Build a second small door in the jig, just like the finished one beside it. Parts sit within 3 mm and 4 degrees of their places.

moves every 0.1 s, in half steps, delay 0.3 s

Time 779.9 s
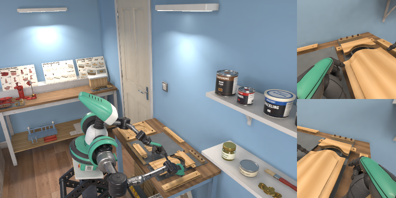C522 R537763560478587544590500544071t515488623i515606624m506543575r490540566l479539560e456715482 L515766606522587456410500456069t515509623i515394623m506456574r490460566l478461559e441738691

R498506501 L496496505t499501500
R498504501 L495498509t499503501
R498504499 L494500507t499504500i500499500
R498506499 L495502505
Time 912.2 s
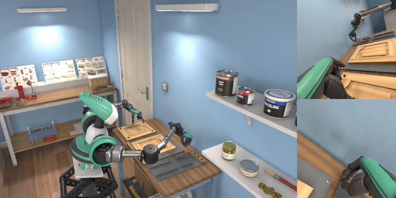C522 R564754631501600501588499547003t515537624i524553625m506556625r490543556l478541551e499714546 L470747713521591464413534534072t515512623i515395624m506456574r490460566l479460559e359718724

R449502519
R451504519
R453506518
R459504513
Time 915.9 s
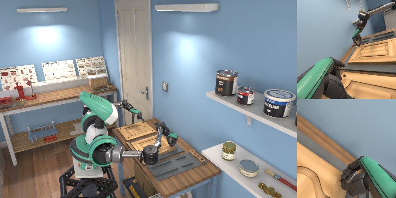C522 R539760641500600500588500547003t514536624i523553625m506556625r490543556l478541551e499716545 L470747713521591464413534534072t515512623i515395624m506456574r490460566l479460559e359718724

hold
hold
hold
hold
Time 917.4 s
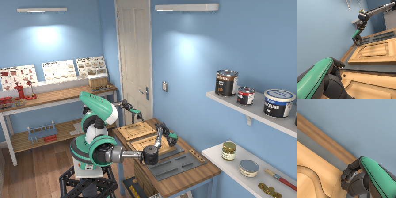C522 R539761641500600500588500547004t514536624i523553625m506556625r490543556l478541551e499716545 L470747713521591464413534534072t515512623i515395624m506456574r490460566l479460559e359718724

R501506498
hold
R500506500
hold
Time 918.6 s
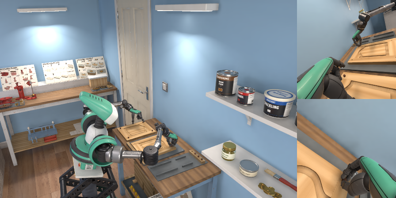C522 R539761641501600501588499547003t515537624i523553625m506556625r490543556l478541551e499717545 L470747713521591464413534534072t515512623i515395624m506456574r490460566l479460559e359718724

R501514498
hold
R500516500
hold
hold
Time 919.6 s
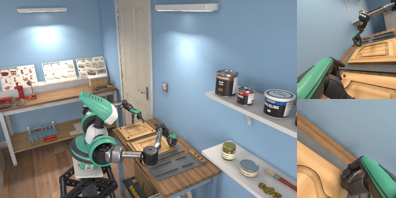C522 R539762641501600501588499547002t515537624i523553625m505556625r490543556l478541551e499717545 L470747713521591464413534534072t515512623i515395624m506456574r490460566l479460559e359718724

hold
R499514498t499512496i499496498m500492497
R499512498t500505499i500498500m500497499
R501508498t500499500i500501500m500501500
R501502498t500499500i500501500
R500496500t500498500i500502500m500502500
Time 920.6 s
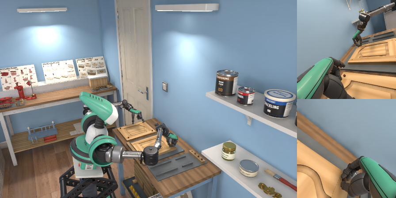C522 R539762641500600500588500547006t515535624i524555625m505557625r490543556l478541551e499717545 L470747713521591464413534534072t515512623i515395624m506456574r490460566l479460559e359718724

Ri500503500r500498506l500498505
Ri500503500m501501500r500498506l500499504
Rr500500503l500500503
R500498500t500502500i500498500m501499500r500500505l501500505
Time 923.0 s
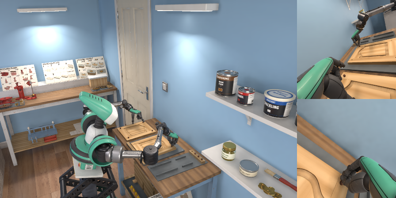C522 R540760642501600501588499547000t515545623i524550625m506550624r490540559l479540553e499717546 L470747713521591464413534534072t515512623i515395624m506456574r490460566l479460559e359718724

Rr500501499
Rr499502499
R502528499
hold
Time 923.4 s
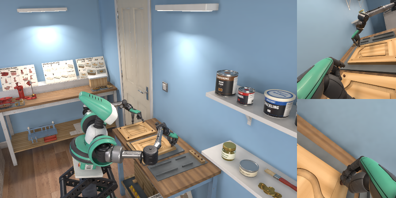C522 R540760642501600501588499547000t515546622i524550625m506550624r490542556l478542551e499717546 L470747713522591464413534534072t515512623i515395624m506456574r490460566l479460559e359718724

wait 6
R502518499
R502508499
R502500499
R501490498
R501482498
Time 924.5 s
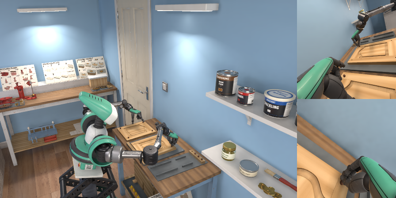C522 R540760642501600501588499547000t515546622i524550625m506550624r490543556l478542551e499717546 L470747713521591464413534534072t515512623i515395624m506456574r490460566l479460559e359718724

R500478500
R498486499
hold
R500500500
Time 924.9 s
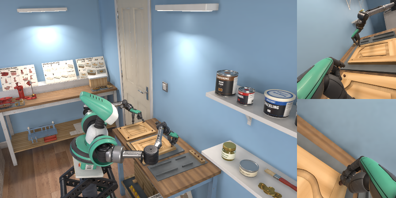C522 R541758642500600500588500547000t515546623i524550625m506550624r490543556l478542551e499716546 L470747713521591464413534534072t515512623i515395624m506456574r490460566l479460559e359719724

hold
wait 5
R507500496t502514494i497493497m500494497r500500501
R515496492t501502498i499501499m500502499r500498504l500500502
R525492486t500489501i500510500m500511501r500498507l501497505
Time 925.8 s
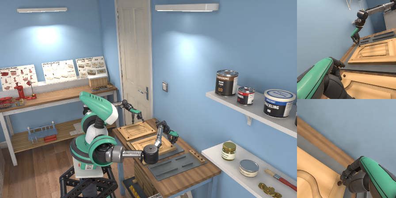C522 R540757642500600500588500547000t515546623i524550625m506550624r490543556l478542551e499716546 L470747713521591464413534534072t515512623i515395624m506456574r490460566l479460559e359718724

R535488481t500484502i500513501m500512501r500498508l501497506
R542486476i500511501m500511502l501498506
R547486474t500492501r500499503
R547488472r500500502
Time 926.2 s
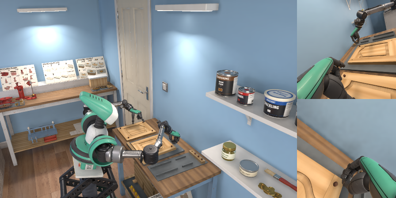C522 R544756639500600500588500547000t515541623i524555625m506556624r490541561l479540555e499716546 L470747713521591464413534534072t515512623i515395624m506456574r490460566l479460559e359718724

R548490470l500500501e498492491
R550496470
R550500470
R549506472
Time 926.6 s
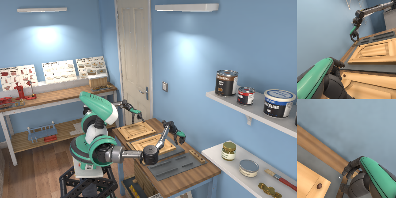C522 R554753634500600500588500547019t515530624i524564626m506564626r490540566l479539559e498715544 L470747713521591464413534534072t515512623i515395624m506456574r490460566l479460559e359718724

R551504473
R551504473
R549504472
R548504470
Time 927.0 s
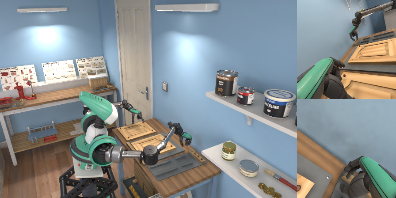C522 R565753627500600500588500547020t515529624i524564626m506564626r490541566l479539560e498715543 L470747713521591464413534534072t515512623i515395624m506456574r490460566l479460559e359718724

R547508474
R541516478
R533522480
R520524487
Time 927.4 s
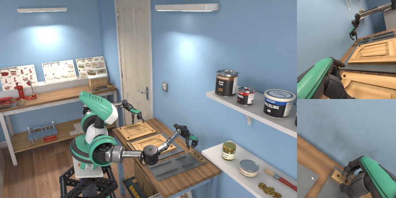C522 R576754621500600500588500547020t515529624i524564626m506564626r490541566l479539560e498716545 L470747713521591464413534534072t515512623i515395624m506456574r490460566l479460559e359718724

R512522493
R505518497
R501514498
R500508500
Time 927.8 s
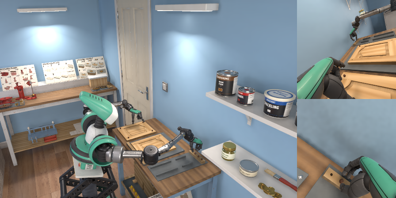C522 R581758617500600500588500547020t515529624i524564626m506564626r490541566l479539560e499718547 L470747713521591464413534534072t515512623i515395624m506456574r490460566l479460559e359718724

R500502500
hold
hold
hold
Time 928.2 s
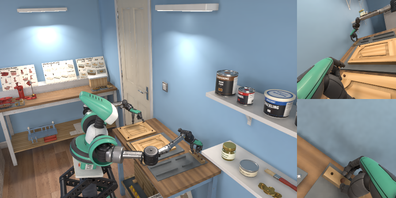C522 R582762617500600500588500547020t515529624i524564626m506564626r490541566l479539560e499719548 L470747713521591464413534534072t515512623i515395624m506456574r490460566l479460559e359718724

R501502498
R501504498
R500506500
R498506499
R498506499e501496496
R500504500
R500502500
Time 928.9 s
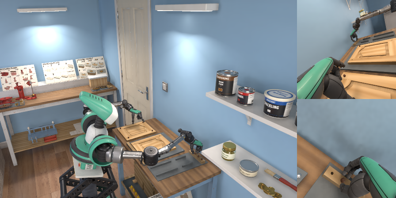C522 R582762617500600500588500547020t515529624i524564626m506564626r490541566l479539560e499720548 L470747713521591464413534534072t515512623i515395624m506456574r490460566l479460559e359718724

R500502500
R498504499
R498504499
R500500500
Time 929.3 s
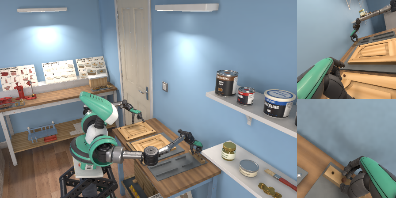C522 R582763617500600500588500547020t515529624i524564626m506564626r490541566l479539560e499719547 L470747713521591464413534534072t515512623i515395624m506456574r490460566l479460559e359718724

Rm501500499
hold
hold
Ri500501499
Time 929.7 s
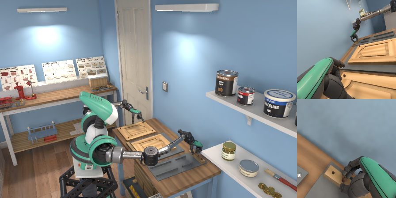C522 R582764617500600500588499547020t515529624i524564626m506564626r490541566l479539560e499719547 L470747713521591464413534534072t515512623i515395624m506456574r490460566l479460559e359718724

hold
Rt500501500i499500500
Rt500505500i500497501m500496501
hold
Rt500505500i500495500m500495500
Rt500504500i500493500m500494500
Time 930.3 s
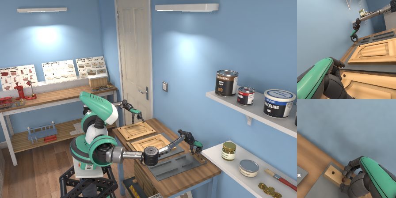C522 R582764617500600500588500547020t515529624i524564625m507564625r490541566l479539560e499719547 L470747713521591464413534534072t515512623i515395624m506456574r490460566l479460559e359718724

Rt500504500i500493500m500494500
Rt499500500i500493500m499499500
Rt500501499i500494499m499498499
Rt500506498i499497498m499496498r500500499l500500499
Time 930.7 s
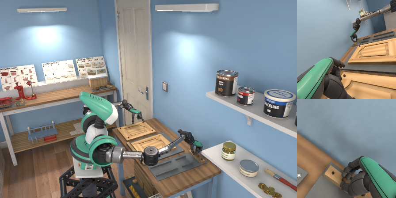C522 R582764617500600500588500547009t515535625i524559626m507559626r490541566l479539560e499719547 L470747713521591464413534534072t515512623i515395624m506456574r490460566l479460559e359718724

Rt501511497i499497498m500494498r500500497l500500498
Rt501510497i499499499m500495498l501500497
Ri499498499r500500497
Rr500500497l501501497
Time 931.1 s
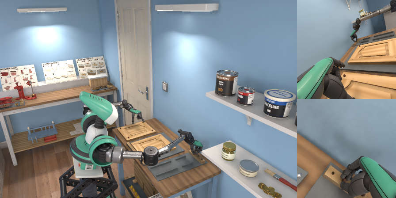C522 R582764617500600500588500547006t515535624i524554626m506557626r490541566l479539560e499719547 L470747713521591464413534534072t515512623i515395624m506456574r490460566l479460559e359718724

Rt500508498
R500498500i499496499r500500497l500500498
R500496500r500501497l500500498
R500492500
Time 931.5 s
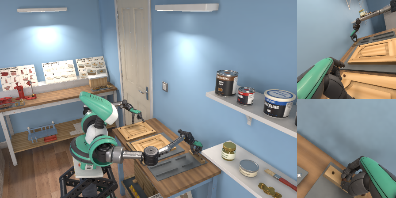C522 R582764617500600500588500547004t516536624i524555625m506557626r490541563l479539557e499719547 L470747713521591464413534534072t515512623i515395624m506456574r490460566l479460559e359718724

R498488499
R498486499r500501498l500501499
R500484500
R500484500
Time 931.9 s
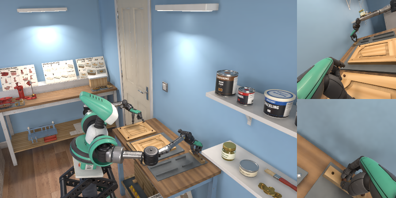C522 R582763617500600500588500547005t516536624i524555626m506556626r490541559l479540553e499719547 L470747713521591464413534534072t515512623i515395624m506456574r490460566l479460559e359718724

R500482500
R500480500
R500480500
R496486499
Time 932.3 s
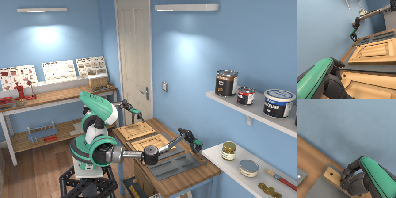C522 R582760617500600500588500547005t516536624i524555626m506556626r490542557l479541552e499718547 L470747713521591464413534534072t515512623i515395624m506456574r490460566l479460559e359718724

R490492499500498500500
R482494499500494500500
R471492498500492500500
R462490495500488500500
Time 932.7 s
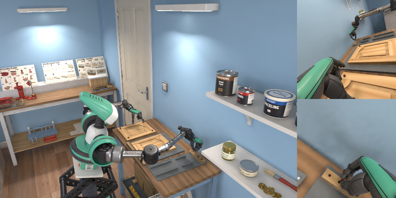C522 R582756617500600500588500547005t516536624i524555626m506556626r490542557l479541552e499717547 L470747713521591464413534534072t515512623i515395624m506456574r490460566l479460559e359718724

R454488495500486500500
R446486493500484500500
R440484493499482502500t499510497r500501499l500501499
R435484494499480502500t499511496i499496498m500494497e490492456
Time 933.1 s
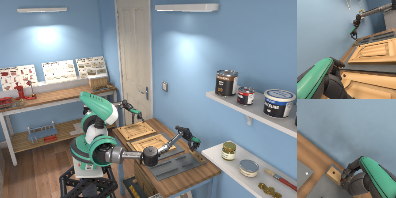C522 R576755617501600500585499552005t516536624i524555626m506556626r490542557l479541552e498717542 L470747713521591464413534534072t515512623i515395624m506456574r490460566l479460559e359718724

R433486496499480502500
R433490496501480502500
R435496496501480502500
R435498496499478502500
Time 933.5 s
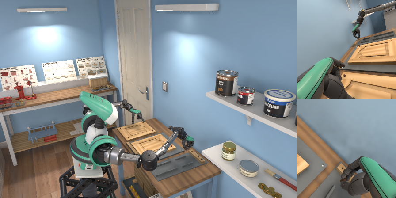C522 R564752616501600500578499563004t515536624i523555625m506557626r490543557l478542552e496716532 L470747713521591464413534534072t515512623i515395624m506456574r490460566l479460559e359718724

R433500494500478500500
R433500494500478500500
R433502496499478502500
R433502496499478502500e485496473
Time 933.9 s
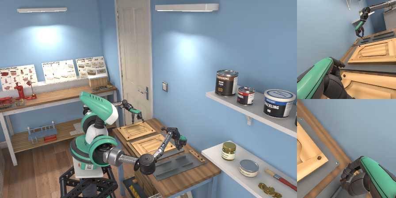C522 R549751615501600501567499574004t515537624i523554625m507557626r490543556l478542551e493717524 L470747713521591464413534534072t515512623i515395624m506456574r490460566l479460559e359719724

R433500494499478502500
R433498494499478502500
R433502496499478502500
R433500496500478500500
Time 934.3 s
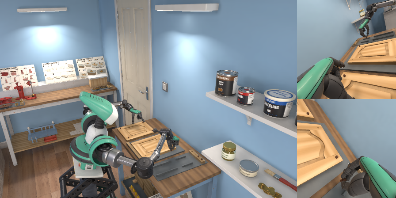C522 R535751615501600501554499584004t515537624i523554625m507557626r490543556l478542551e489718517 L470747713521591464413534534072t515512623i515395624m506456574r490460566l479460559e359718724

R435500494500478500500
R435500496499478502500
R435502496499478502500
R435504496499480502500
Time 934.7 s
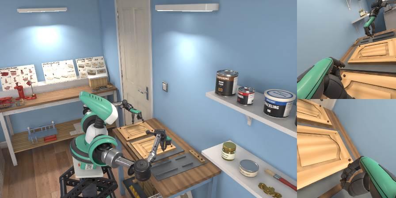C522 R520751614501600500540499592004t515537624i523554625m507557626r490543556l478542551e486718512 L470747713521591464413534534072t515512623i515395624m506456574r490460566l479460559e359718724

R437506495500482500500
R441506496500486500500e492494485
R447508497499488502500
R455510498499490502500
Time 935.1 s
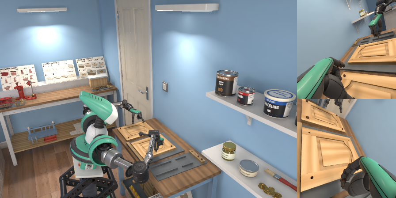C522 R506752613501600500525500597004t515537624i523554625m507557626r490543556l478542551e483718508 L470747713521591464413534534072t515512623i515395624m506456574r490460566l479460559e359718724

R461508497500494500500
R466510497500496500500
R470508496499494502500
R478506498
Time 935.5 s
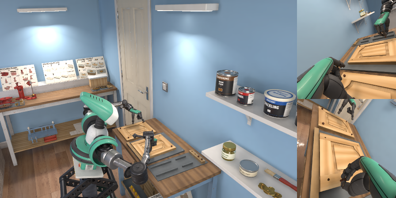C522 R495754613501600500516500599004t515537624i523554625m507557626r490543556l478542551e482718506 L470747713521591464413534534072t515512623i515395624m506456574r490460566l479460559e359719724

R485504500
R490502499
hold
hold
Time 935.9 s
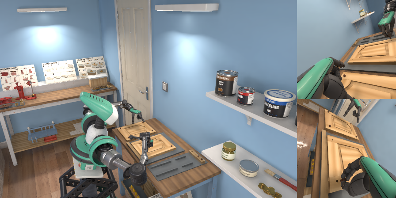C522 R488755612500600500512500599004t515537624i523554625m507557626r490543556l478542551e481718505 L470747713521591464413534534072t515512623i515395624m506456574r490460566l479460559e359719724

hold
R500502500501498498500
R500504500499498496500
R498506499497500495500
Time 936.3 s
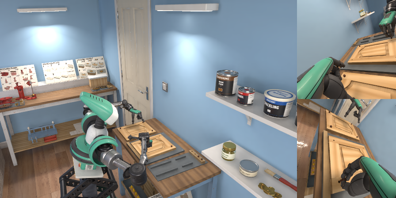C522 R487756612500600500512500599004t515537624i523554625m507557626r490543556l478542551e481718505 L470747713521591464413534534072t515512623i515395624m506456574r490460566l479460559e359719724

R498506499497500495500
R498506499497500495500
R498504499497500495500t501511497m499493497
hold
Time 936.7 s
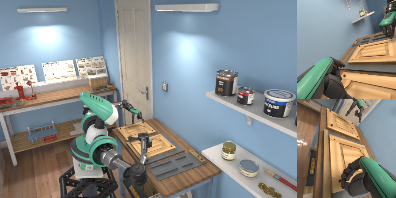C522 R487757612503600499512501599004t515537624i523554625m507557626r490543556l478542551e481718505 L470747713521591464413534534072t515512623i515395624m506456574r490460566l479460559e359719724

hold
Rt501509497i500497499
Rt500507498i500498500m500494498
hold
